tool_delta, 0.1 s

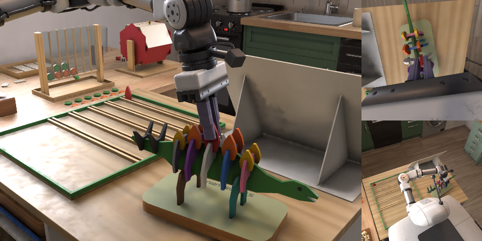R 59 300 697, 20 97 -13, -53 0 -85, 11. Base. Camera 487, 0 37 93, 100 0 0

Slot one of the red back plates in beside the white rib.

R500499502500500500510 B500500500
